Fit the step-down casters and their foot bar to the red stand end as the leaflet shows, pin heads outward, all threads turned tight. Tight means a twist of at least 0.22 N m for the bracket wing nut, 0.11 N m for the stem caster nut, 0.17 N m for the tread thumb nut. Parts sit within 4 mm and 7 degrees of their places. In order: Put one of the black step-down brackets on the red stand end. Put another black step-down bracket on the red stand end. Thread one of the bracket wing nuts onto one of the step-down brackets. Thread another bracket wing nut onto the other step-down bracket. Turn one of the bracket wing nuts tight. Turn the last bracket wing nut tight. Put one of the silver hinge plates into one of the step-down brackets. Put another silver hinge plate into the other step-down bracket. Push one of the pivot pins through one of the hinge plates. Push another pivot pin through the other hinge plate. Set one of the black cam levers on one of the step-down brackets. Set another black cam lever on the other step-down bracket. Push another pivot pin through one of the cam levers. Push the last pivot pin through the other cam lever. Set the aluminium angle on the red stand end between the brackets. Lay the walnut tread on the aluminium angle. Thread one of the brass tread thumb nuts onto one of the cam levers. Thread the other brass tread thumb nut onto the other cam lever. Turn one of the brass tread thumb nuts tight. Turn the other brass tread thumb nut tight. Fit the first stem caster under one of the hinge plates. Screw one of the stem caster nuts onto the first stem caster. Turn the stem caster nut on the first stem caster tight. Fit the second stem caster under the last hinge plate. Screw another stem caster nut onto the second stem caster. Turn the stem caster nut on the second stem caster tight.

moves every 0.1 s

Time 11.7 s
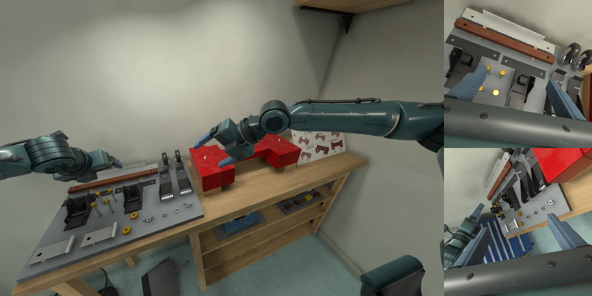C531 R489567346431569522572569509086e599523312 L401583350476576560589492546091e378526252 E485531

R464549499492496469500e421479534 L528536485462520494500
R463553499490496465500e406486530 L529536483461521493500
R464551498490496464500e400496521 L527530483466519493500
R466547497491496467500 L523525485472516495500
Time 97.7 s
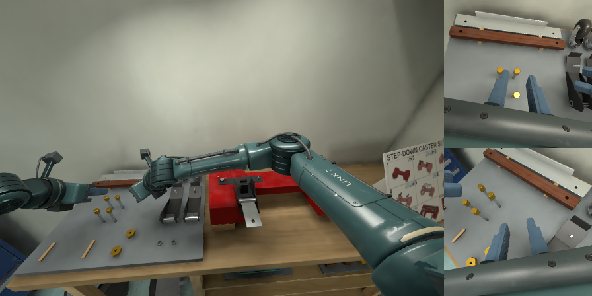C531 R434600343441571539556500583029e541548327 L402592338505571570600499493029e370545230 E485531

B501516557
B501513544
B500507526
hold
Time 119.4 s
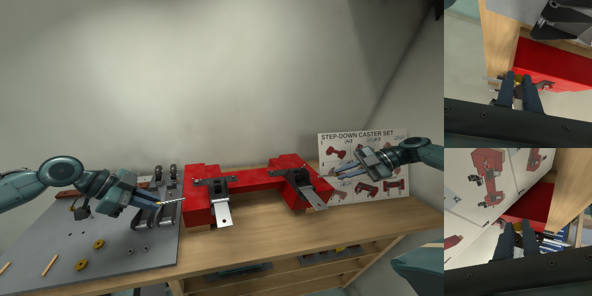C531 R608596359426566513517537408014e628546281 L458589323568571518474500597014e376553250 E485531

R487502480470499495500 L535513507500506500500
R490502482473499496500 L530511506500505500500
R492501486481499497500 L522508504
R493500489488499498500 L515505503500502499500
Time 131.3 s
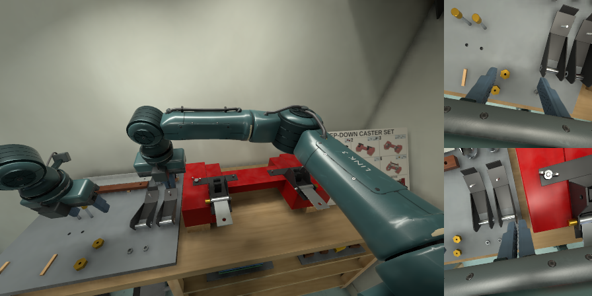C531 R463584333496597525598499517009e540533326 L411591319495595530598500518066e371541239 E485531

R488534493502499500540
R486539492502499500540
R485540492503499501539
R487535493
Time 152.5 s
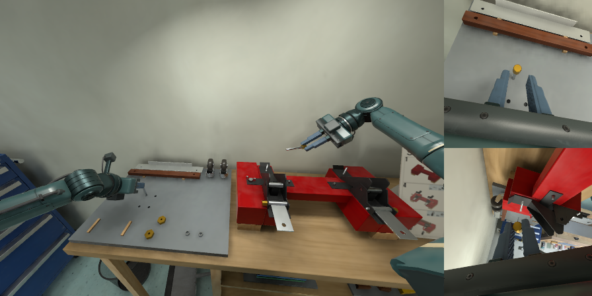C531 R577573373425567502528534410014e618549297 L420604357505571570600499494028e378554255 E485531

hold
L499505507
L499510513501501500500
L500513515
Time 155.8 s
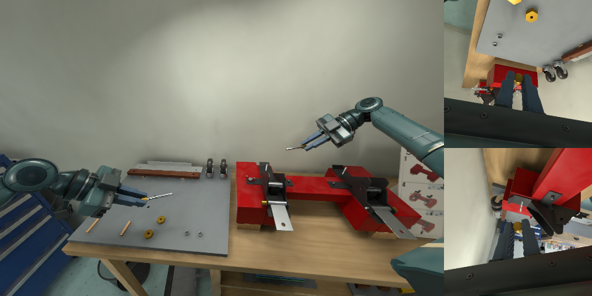C531 R577572373426567502528534410014e618549298 L447585324564570532471483594014e373554241 E485531

B497485472
B495477458
B493471447
B492468440
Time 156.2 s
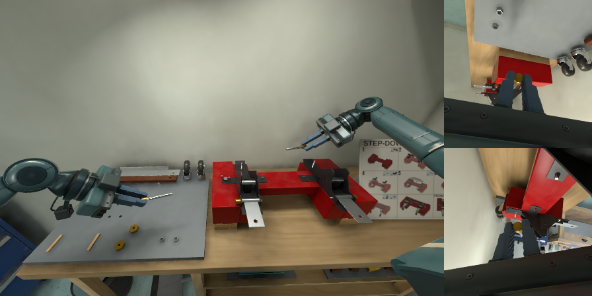C531 R577573373425567502528534410014e615548300 L447585324564570532472483594014e371554239 E485531

B492467437
B493468438
B494471444
B495476454
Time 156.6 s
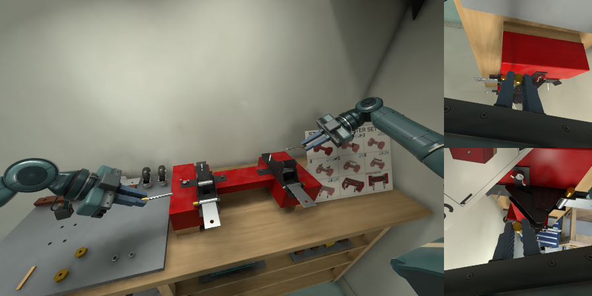C531 R577573373425566502528535410014e615548299 L447585324564570532472483594014e371554239 E485531

B496483467
B498490482
hold
hold
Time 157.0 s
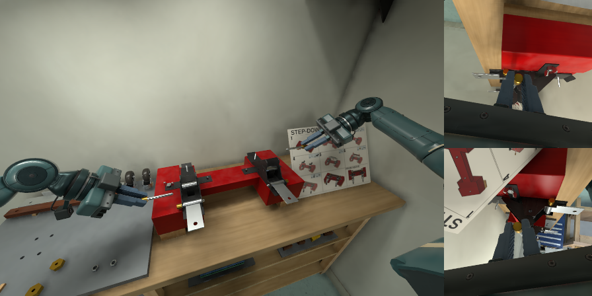C531 R577573373425566502528534410014e618549297 L447585324564570532471483594014e373554242 E485531

hold
hold
hold
hold
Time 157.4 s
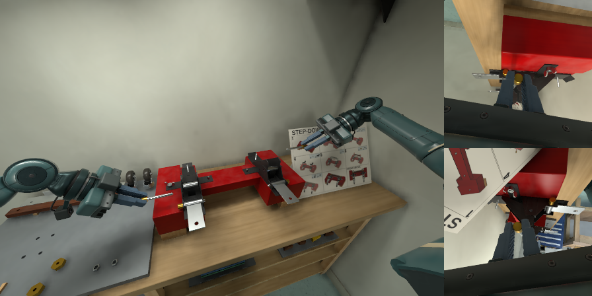C531 R577573373425567502528534410014e618549297 L447585324564570532471483594014e373554242 E485531

hold
R500509499 L501500509
R500519498 L502501517
R500529498 L502502519500499500500
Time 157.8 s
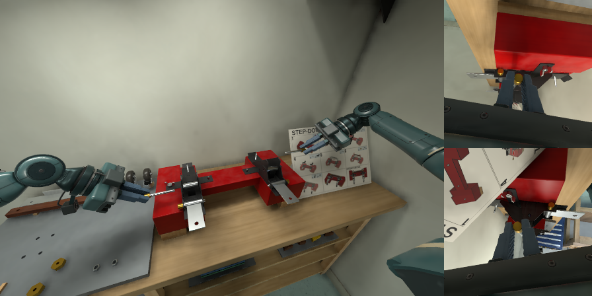C531 R577578372425567502528534410014e619549297 L448585329564570532472483594014e374554245 E485531

R500531498 L501501515
R499526498 L500500508
R499517499 L500500503
R500509499
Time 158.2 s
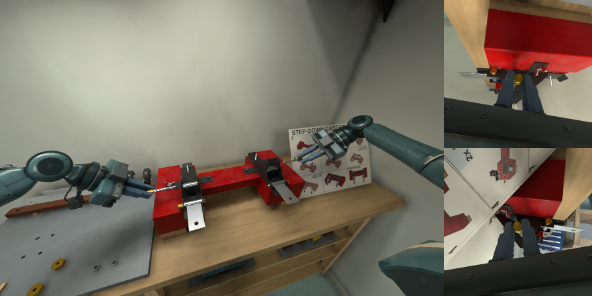C531 R577587372425566502528534410014e620552295 L448586332564570533471483594014e375555248 E485531

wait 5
R499499500
hold
hold
hold
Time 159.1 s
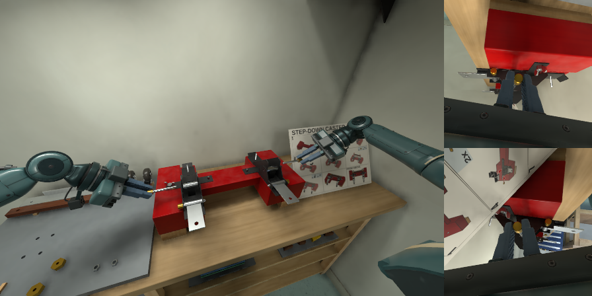C531 R577587372425567502528534410014e620552295 L448586332564570533471483594014e375555248 E485531

R496503498 L502503502
R492506497 L504506505500501499500
R491508497 L506507506
R491507497500500499500 L507504505
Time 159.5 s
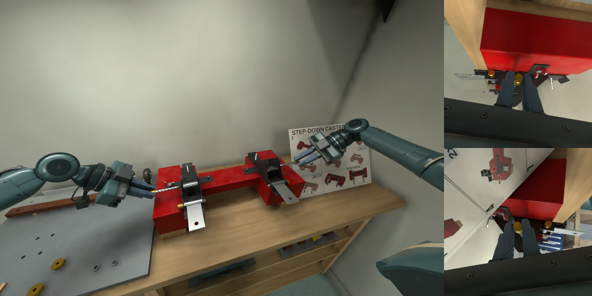C531 R574590370425567502528534410014e620552294 L449588333565569532471483594014e376556250 E485531

R491505497 L507502503501500500500
R491502497 L507501502
R492500498 L506500502
R494499498 L505500502
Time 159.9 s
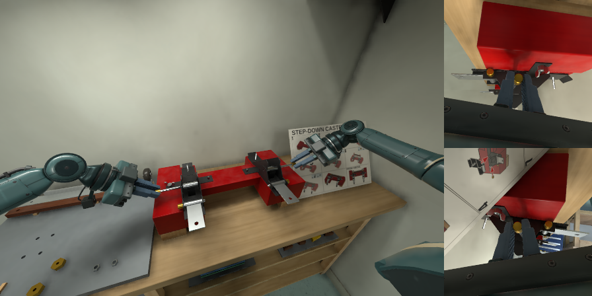C531 R570591369426567502529534410014e621552294 L452588334565569533471482594014e377557252 E485531

R497499499
hold
hold
R490500497 L510499503
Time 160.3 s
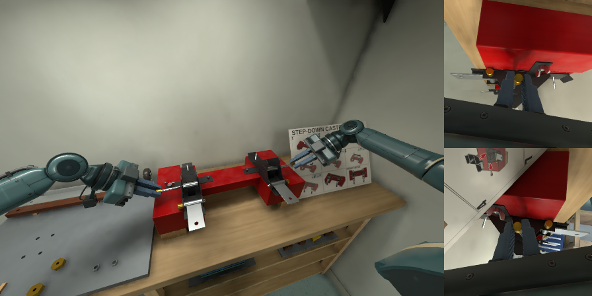C531 R570591369426567502528534410014e621552293 L453588335565569532471482594014e377557253 E485531

R480500494 L519499506
R475500493 L525499507
R476500493 L524500507
R480500494 L520500506
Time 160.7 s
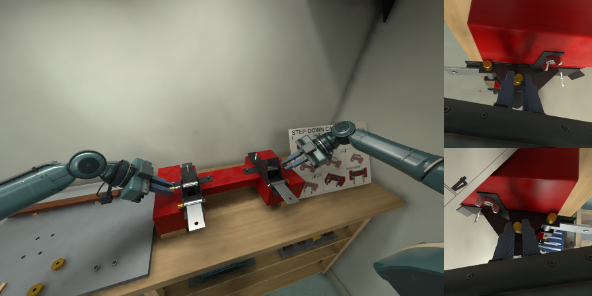C531 R560591366426567502529534410014e621552293 L463588338565569532472482594014e381557259 E485531

R486500496 L514499504e506497510
R490500497 L510499503
R492500497 L508500502
R495500498 L505500502
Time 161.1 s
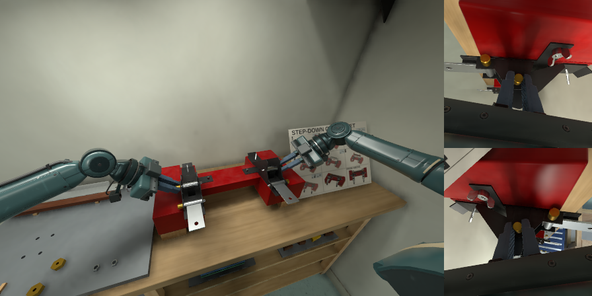C531 R556591365426567503528534410014e621553292 L467588339564569532471483594014e383556262 E485531

hold
hold
L502499501
L503499501
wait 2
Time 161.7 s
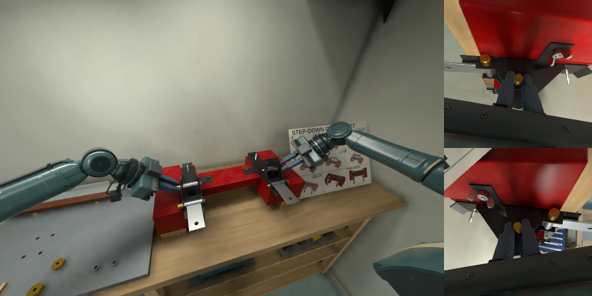C531 R556591365426568503528534410014e621553292 L467588339564570532471483594014e383556263 E485531

R496500499500499501512 L503500501500500499512
hold
hold
L504500500
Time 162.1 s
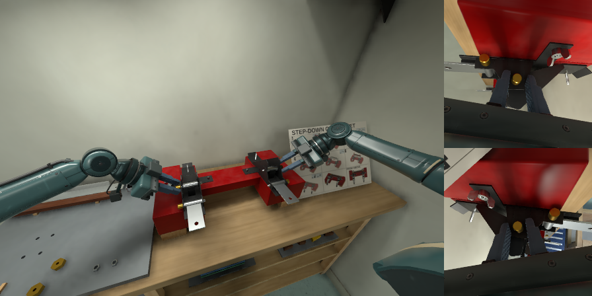C531 R556591365426567503528535410026e622553292 L467588339564570532471483594026e383556263 E485531

R499496499 L501495498
R504489498 L497487496
R509482495501496499500 L486484492
R511478491503492496500 L473487487
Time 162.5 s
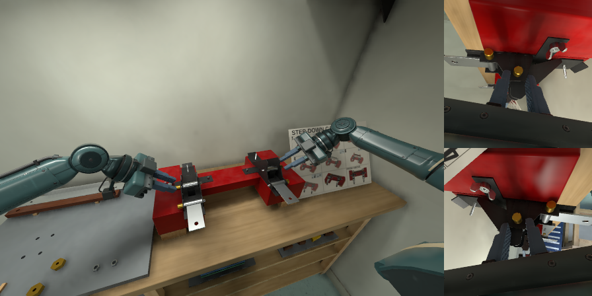C531 R558586364427568501532535412026e622552292 L463583337565569532471483594026e382555261 E485531

R508477484507485491500 L460492480500498502500
R502480476510476486500 L449498474499496504500
R497483469514468482500 L440503470499494506491
R493484465516463479500e496491508 L437507469498493508500e481489447
